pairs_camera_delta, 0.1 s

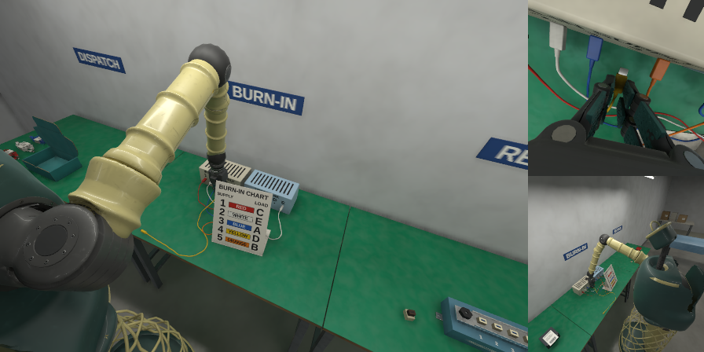R -229 81 1240, -5 76 65, 91 30 -28, 15. Base. Camera 945, 5 -76 -65

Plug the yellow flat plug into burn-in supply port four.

position x=+0 y=+0 z=+0 rotation rx=+0.0 ry=+0.0 rz=+0.1 grip=-15 | base forward=+0 left=+0 turn_left=+0.0
